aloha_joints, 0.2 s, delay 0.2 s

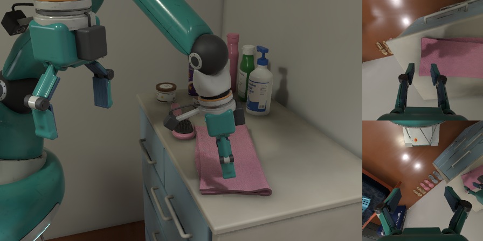R joints -40 27 80 -15 86 43, 418 6 1095, 0 0 -100, 0 100 0, 96. L joints 3 27 100 -35 46 47, 536 284 905, 18 9 -98, -47 88 0, 38. Torso joints 491. Camera 739 -321 1304, -41 81 -43, 89 46 1
[0.045, 0.477, 1.739, -0.611, 0.806, 0.815, 0.40, -0.698, 0.475, 1.404, -0.266, 1.496, 0.750, 1.00, 0.491]

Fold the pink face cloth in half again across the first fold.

[0.130, 0.561, 1.723, -0.646, 0.709, 0.770, 0.40, -0.699, 0.474, 1.405, -0.266, 1.496, 0.750, 1.00, 0.491]
